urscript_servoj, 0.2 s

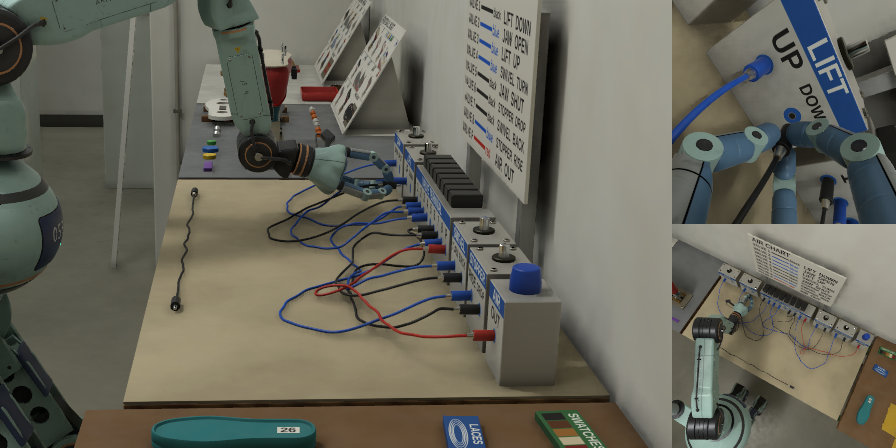R joints -28 60 100 24 -62 51, 630 262 838, 95 11 -30, 25 -84 48, 8, tips 0 -12 145, 10 5 145, -10 6 146. Torso joints 280. Base. Camera 401 -1763 1344, 7 96 -28, 100 -6 2
servoj([-0.4876, 1.0466, 1.7401, 0.4216, -1.0750, 0.8878])
rq_move(241)
set_thumb([0.000, -0.012, 0.145])
set_index([0.010, 0.005, 0.145])
set_middle([-0.010, 0.006, 0.146])
set_torso([0.280])
set_base([0.000, 0.000, 0.0000])

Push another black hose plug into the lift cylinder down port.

servoj([-0.4921, 1.0573, 1.6970, 0.4708, -1.0368, 0.8748])
rq_move(255)
set_thumb([0.000, 0.003, 0.136])
set_index([-0.011, -0.005, 0.131])
set_middle([0.011, -0.007, 0.131])
set_base([0.000, 0.000, 0.0001])
